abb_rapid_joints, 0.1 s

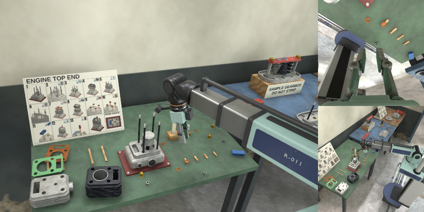R joints -18 87 85 103 -7 -101 -25, 622 155 172, -19 -19 -96, 68 -73 1, 22. Torso joints 698. Base. Camera -109 606 850, 77 -35 -54, -36 -93 8
MoveAbsJ [-17.9,86.7,84.5,103.3,-7.1,-100.6,-25.3], vmax, fine, tool0;
g_MoveTo 22.0;
Set_torso [698.3];
Set_base [0.0,0.0,0.0];

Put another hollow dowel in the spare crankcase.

MoveAbsJ [-21.7,79.2,84.2,102.7,-20.0,-101.8,-41.3], vmax, fine, tool0;
g_MoveTo 28.0;
